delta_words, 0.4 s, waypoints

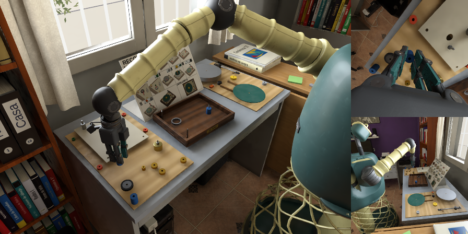R -208 645 618, 0 100 0, 32 1 95, 20. Base. Camera 734, -1 61 79, 100 1 0

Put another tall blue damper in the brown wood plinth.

R right 124 up 19 away 80 tipaway 1 close 20 B500500500
